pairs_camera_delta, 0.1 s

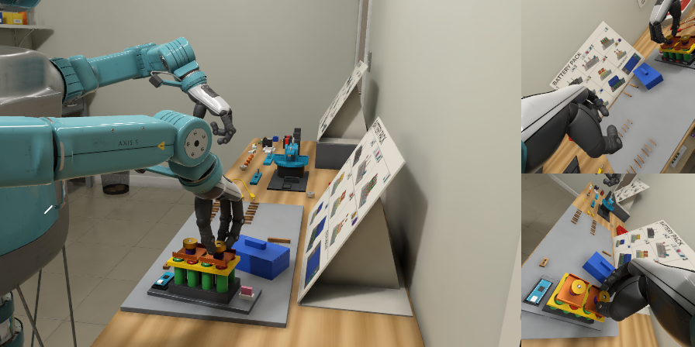R -69 115 772, -3 96 27, 56 -21 80, 18, tips 15 29 124, 24 62 125, 7 62 125. L -109 -67 1079, -3 96 29, -92 -14 37, 12, tips 18 -28 107, 18 -66 108, 6 -44 74. Camera 442, 2 -96 -28

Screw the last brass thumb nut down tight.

R: position x=+0 y=-1 z=+0 rotation rx=-0.5 ry=+19.7 rz=+5.8 grip=-15 thumb thumb_x=+1 thumb_y=+11 thumb_z=-3 index index_x=-1 index_y=-6 index_z=-1 middle middle_x=-1 middle_y=-6 middle_z=-2 | L: position x=+0 y=+0 z=+0 thumb thumb_x=+0 thumb_y=+0 thumb_z=+0 index index_x=+0 index_y=+1 index_z=+0 middle middle_x=+0 middle_y=+0 middle_z=+0
